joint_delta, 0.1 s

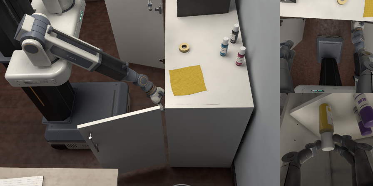R joints -1 47 133 -58 -15 -15, 607 -210 578, 62 -21 -76, 35 94 3, 18, tips 0 -16 144, 12 19 146, -12 18 146. L joints -10 112 106 0 -112 100, 530 83 1093, 0 0 -100, 0 -100 0, 126, tips 0 75 145, 12 -74 147, -12 -74 147. Torso joints 630. Camera 642 -1056 2014, -12 54 -83, 99 5 -11

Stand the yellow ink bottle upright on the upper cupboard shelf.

R514518523603494386485t500529485i500474489m500474488
